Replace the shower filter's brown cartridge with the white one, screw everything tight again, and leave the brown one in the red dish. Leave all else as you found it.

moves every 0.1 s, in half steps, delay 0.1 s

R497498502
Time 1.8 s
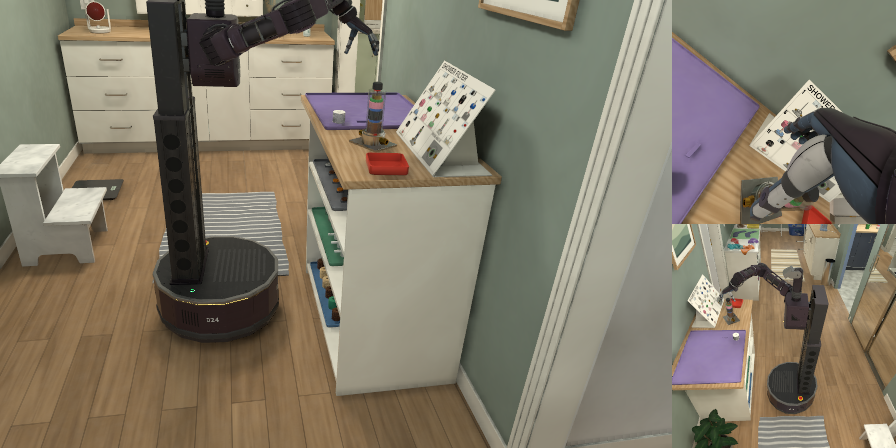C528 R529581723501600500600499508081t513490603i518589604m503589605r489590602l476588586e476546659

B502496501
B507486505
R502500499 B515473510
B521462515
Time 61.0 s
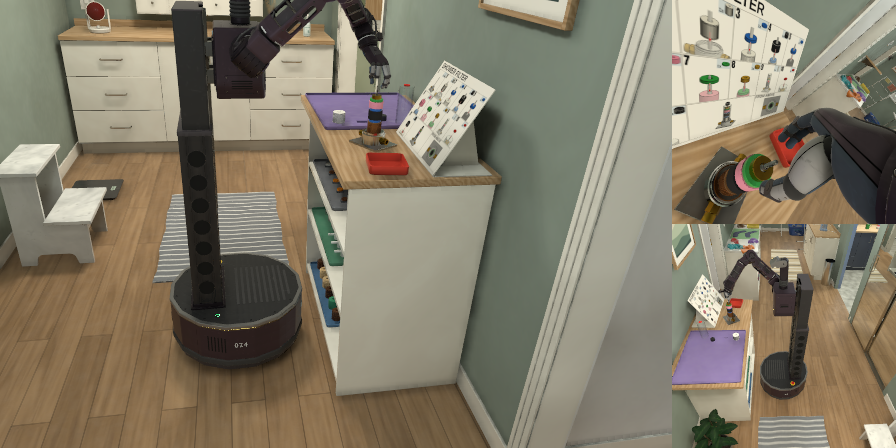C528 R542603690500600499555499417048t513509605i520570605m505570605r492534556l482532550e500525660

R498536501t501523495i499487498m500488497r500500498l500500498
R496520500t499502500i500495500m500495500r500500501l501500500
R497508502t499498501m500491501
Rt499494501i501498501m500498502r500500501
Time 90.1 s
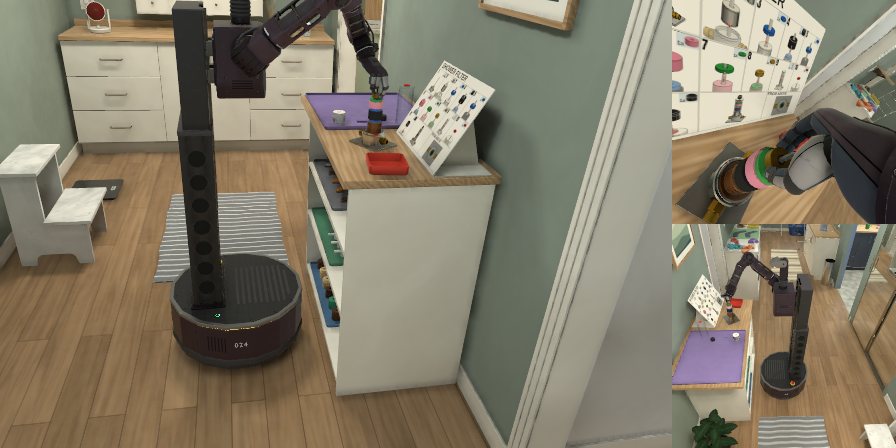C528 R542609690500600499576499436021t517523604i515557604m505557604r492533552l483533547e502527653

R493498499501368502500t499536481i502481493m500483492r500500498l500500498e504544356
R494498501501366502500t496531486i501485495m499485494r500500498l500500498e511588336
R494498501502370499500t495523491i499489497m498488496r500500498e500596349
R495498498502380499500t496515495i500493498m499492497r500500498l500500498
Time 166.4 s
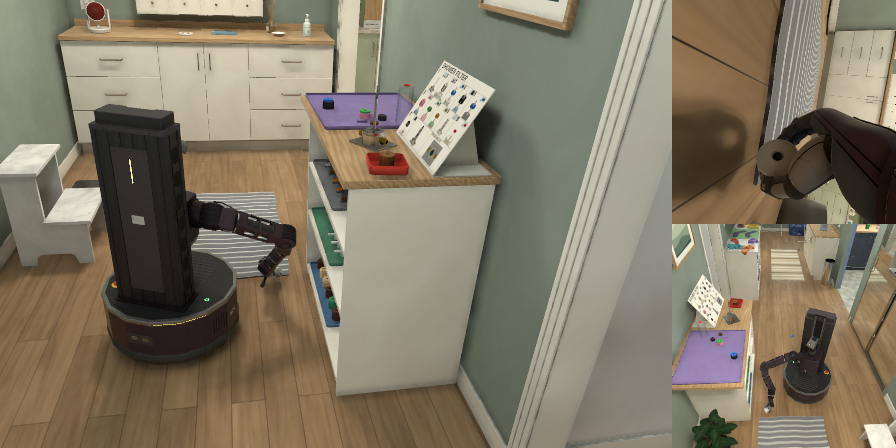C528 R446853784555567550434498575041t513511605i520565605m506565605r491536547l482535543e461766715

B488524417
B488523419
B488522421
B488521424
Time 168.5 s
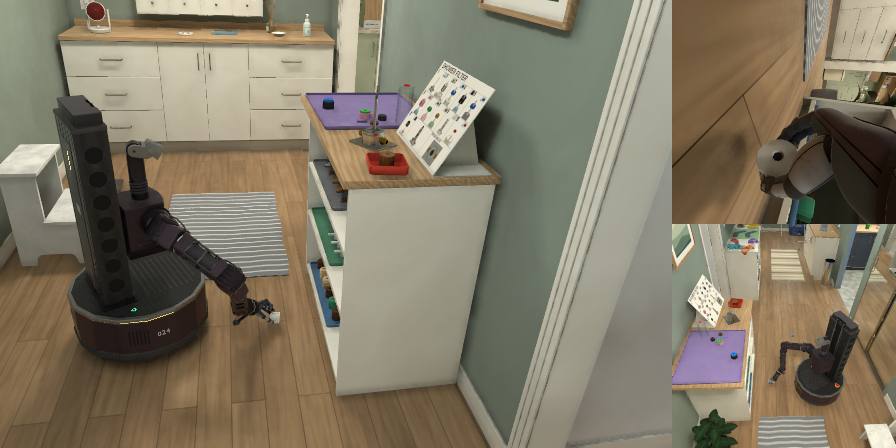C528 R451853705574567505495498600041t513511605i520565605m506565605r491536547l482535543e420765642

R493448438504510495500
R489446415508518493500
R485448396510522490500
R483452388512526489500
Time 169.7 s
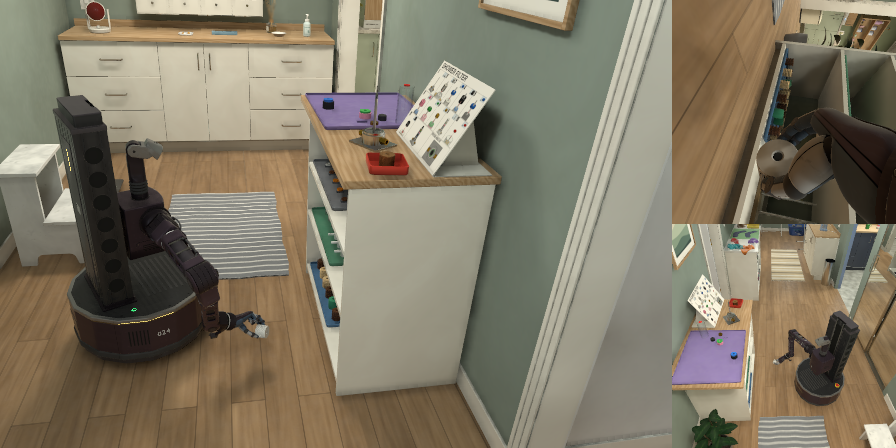C528 R444829652582556488528480594041t513511605i520565605m506565605r491536547l482535543e403744612

hold
hold
R503476505
R508450514500500504500
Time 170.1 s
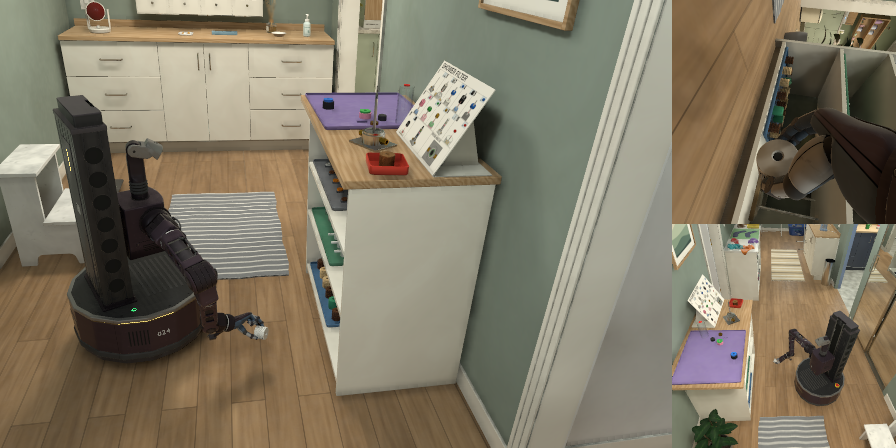C528 R444828652582556488528480594041t513511605i520565605m506565605r491536547l482535543e403742611

R515424535501498511500
R519412558503496521500e452440467
R520408573504494532500
R519410579506492540500
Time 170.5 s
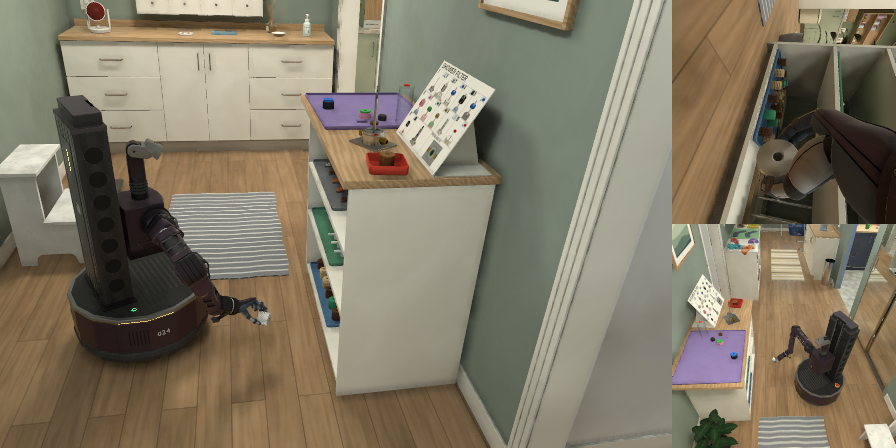C528 R448812661574567489529483594041t513511605i520565605m506565605r491536547l482535543e394731606

R512422576506490543500
R506434568507488542500
R503444563506490540500
R504446560507492537500
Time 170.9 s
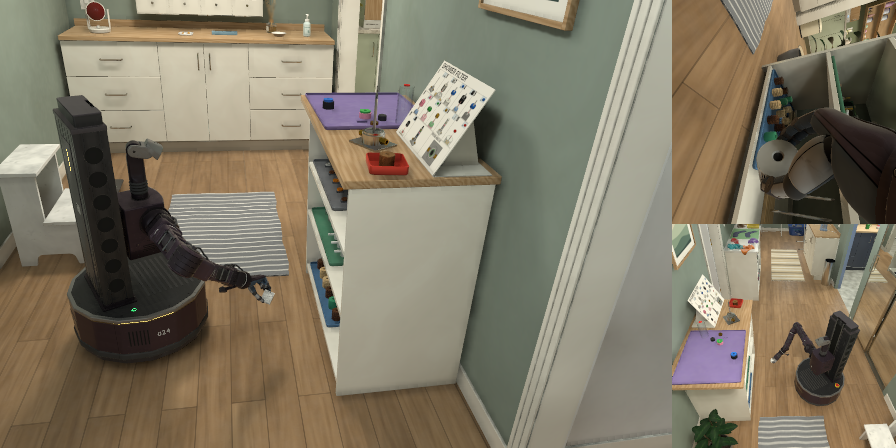C528 R448799675552585497526488596041t513511605i520565605m506565605r491536547l482535543e395722607

R504448560506492536500
R504450557508492535500
R502454556507494533500
R501448564505492538500
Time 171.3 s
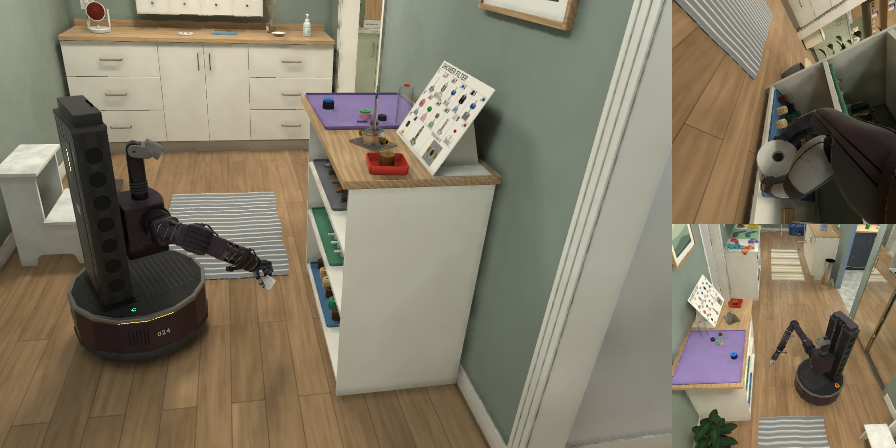C528 R448790687530595502524490597041t513511605i520565605m506565605r491536547l482535543e404705620

R497436580507490549500
R490428602510488559500e534386701
R482424611511486565500e523438664
R475428608510486568500e522486597
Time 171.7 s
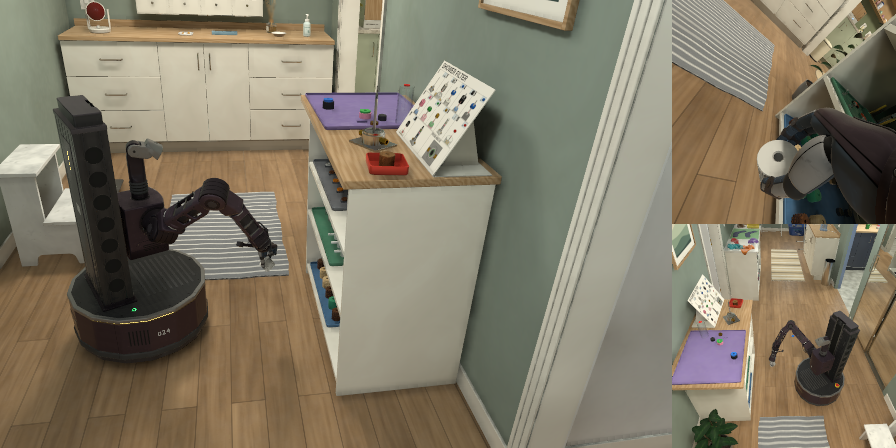C528 R444778706493599509519493598041t513511605i520565605m506565605r491536547l482535543e411684655

R468432603508486567500e529516555
R461438598508488564500e533530534
R455442596507488558500e530532529
R450442595507490549500e524528523
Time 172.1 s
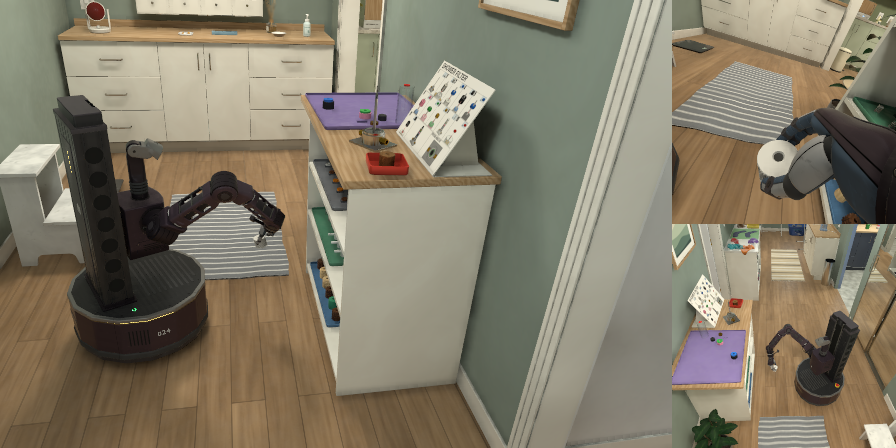C528 R435765727450586511512494599041t513511605i520564605m506565605r491536547l482535543e417687665

R444440589504494537500e515518515
R444446577504498523500e507508508
R454458560502500512500e504504503
R470474540e502502499
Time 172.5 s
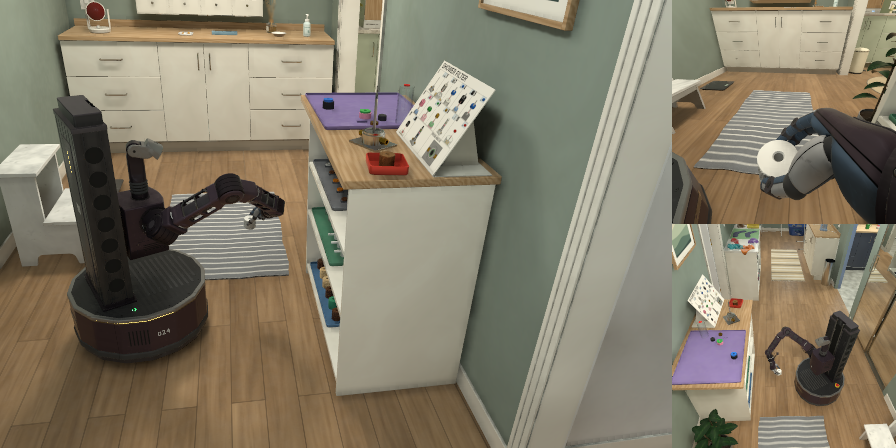C528 R423754743434575510509494599041t513511605i520564605m506565605r491536547l482535543e419690669

R486486519
hold
hold
hold
hold
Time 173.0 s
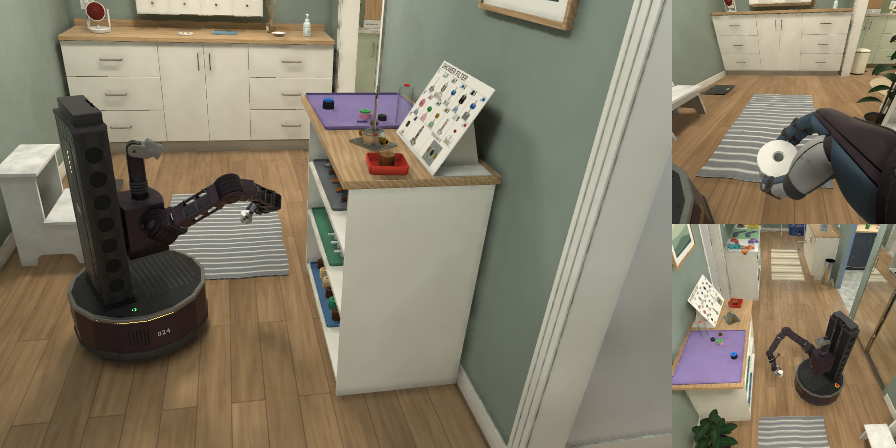C528 R421753745434574511510494599041t513511605i520564605m506565605r491536547l482535543e419690669

R500494500
R500486500e501488497
R498476501e502476499
R497468499e502468499
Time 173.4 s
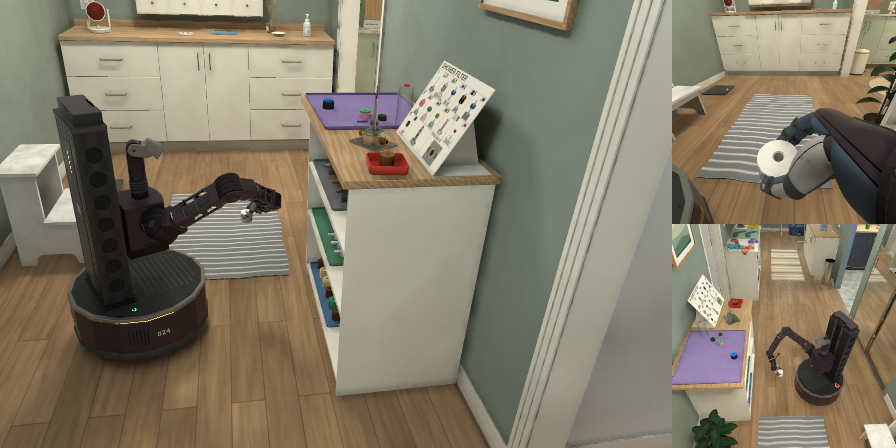C528 R422750745434574511510494599041t513511605i520564605m506565605r491536547l482535543e419687668

R497462499e500462500
R500454500e500456500
R500446500e498450501
R500444500e497450499
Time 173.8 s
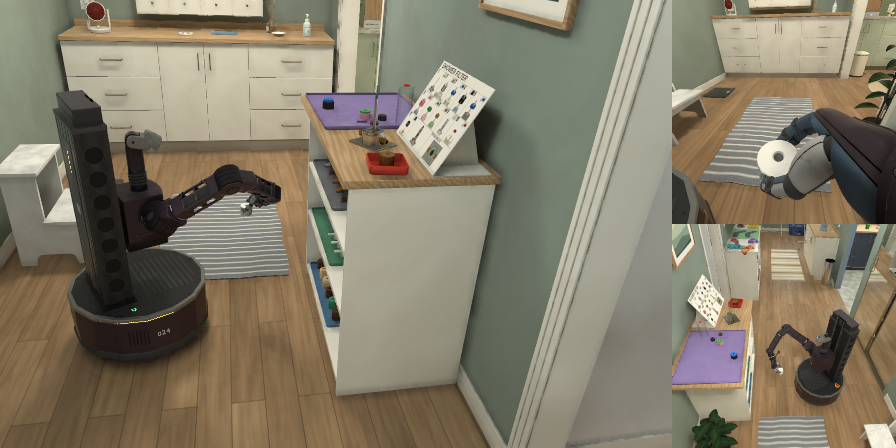C528 R421741745434574511510494599041t513511605i520564605m506565605r491536547l482535543e419679668

R498446501e497452499
R498450501e499454498
R498454501e500456500
R498454501e500456500
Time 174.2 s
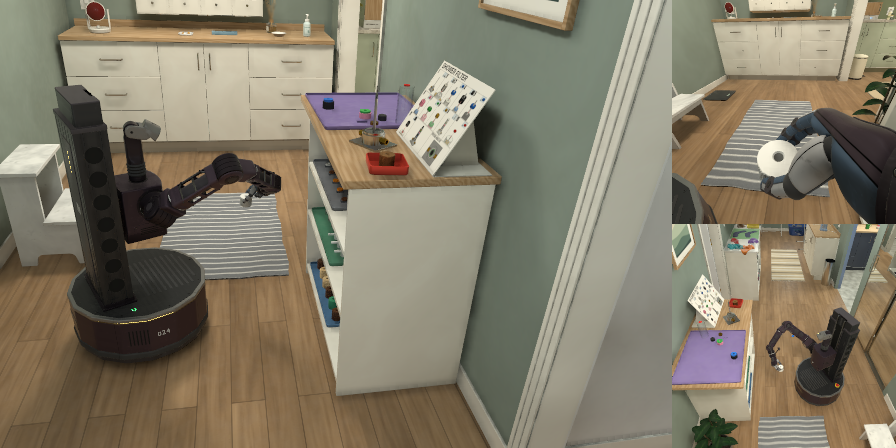C528 R421731745434574511510494599041t513511605i520564605m506565605r491536547l482535543e418669668

R498456501e500456500
R498456501e500456500
R499458498e502458499
R499454498e500456500
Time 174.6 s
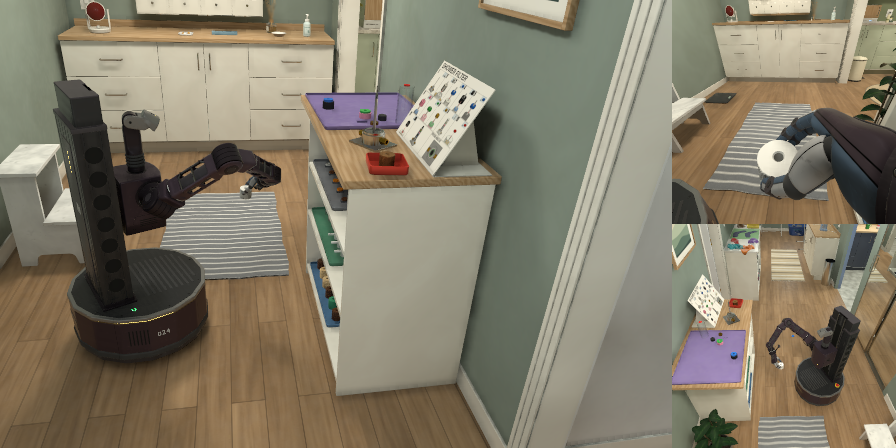C528 R421722745434574511510494599041t513511605i520564605m506565605r491536547l482535543e418660668

R498454501e500456500
R498456501e500456500
R498458501e502458499
R498458501e502458499
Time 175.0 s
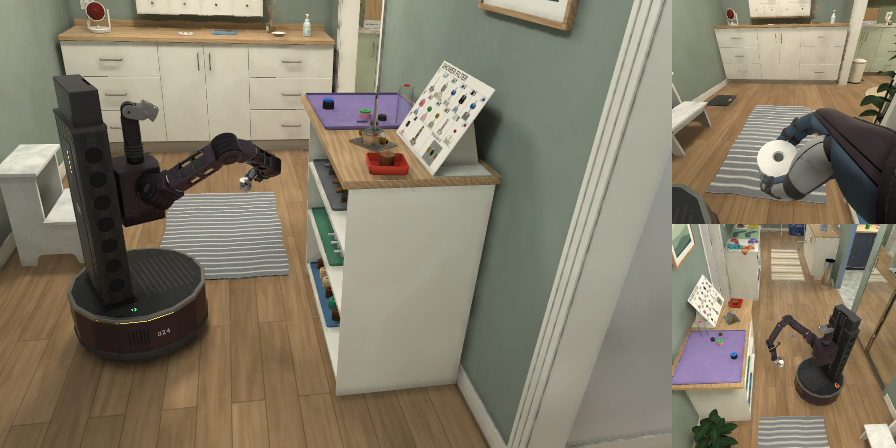C528 R421714745434574511510494599041t513511605i520564605m506565605r491536547l482535543e418651668

R498452501e500456500
R500454500e500456500
R500456500e500456500
R498456501e500456500
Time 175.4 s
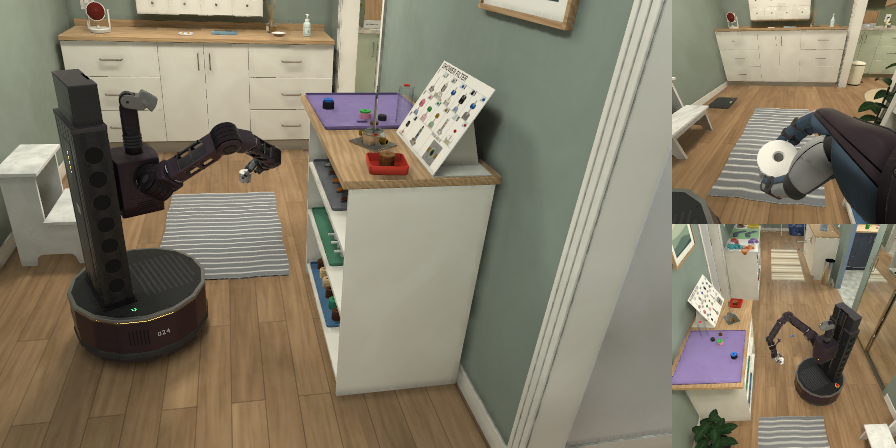C528 R422705745434574511510494599041t513511605i520564605m506565605r491536547l482535543e418643668

R498456501e502456499
R497450499e499454498
R497454499e499456498
R498458501e500460500
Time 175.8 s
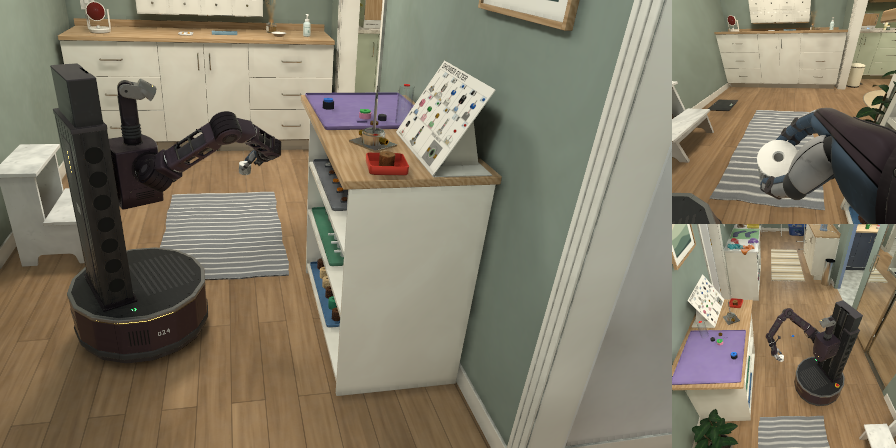C528 R422696745434574511510494599041t513511605i520564605m506565605r491536547l482535543e418633668

R498460501e502460499
R498456501e502456499
R498454501e502454499
R498452501e500454500
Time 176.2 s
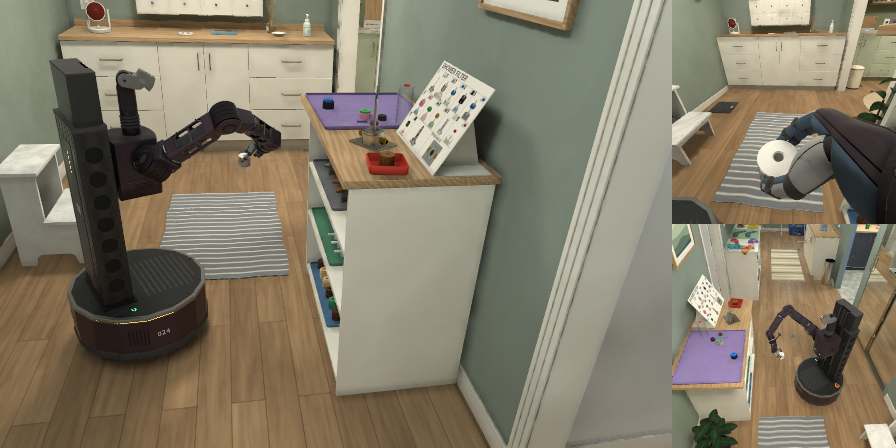C528 R422686745434574511510494599041t513511605i520564605m506565605r491536547l482535543e418625668

R498452501e500454500
R498452501e500454500
R498454501e502454499
R498460501e503458501
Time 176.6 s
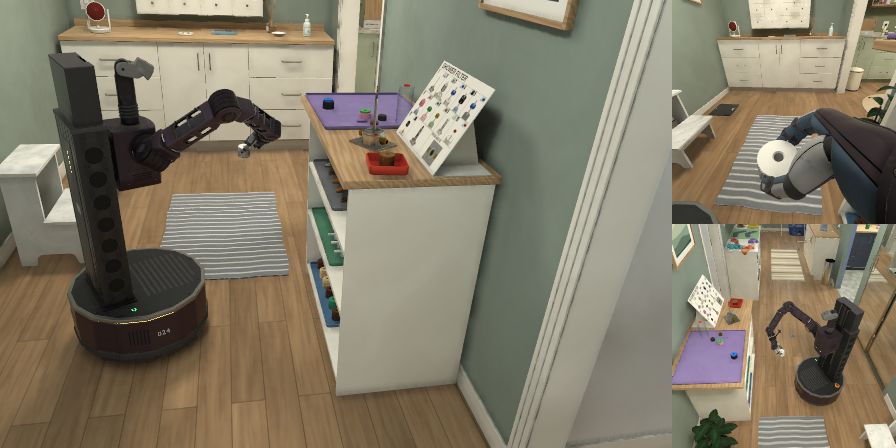C528 R422678745434574511510494599041t513511605i520564605m506565605r491536547l482535543e418615668

R497470499e504464500
R497478499e503474501
R500486500e502486499
hold
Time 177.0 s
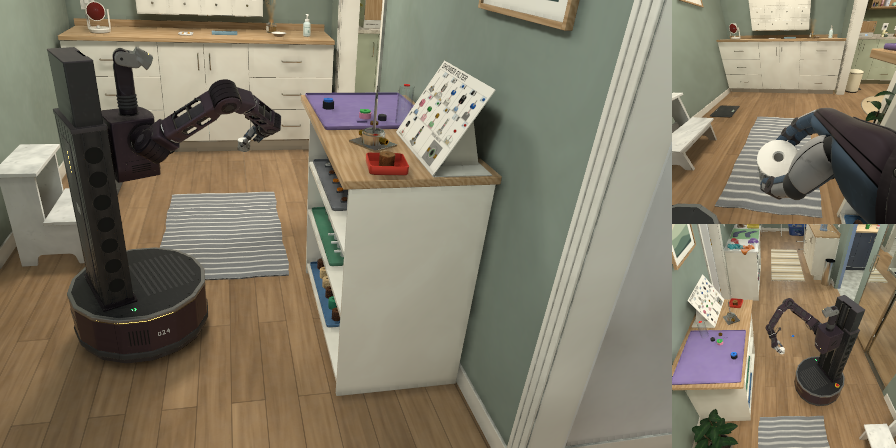C528 R422673745434574511510494599041t513511605i520564605m506565605r491536547l482535543e419610668

R498496501
hold
hold
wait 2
R498494501
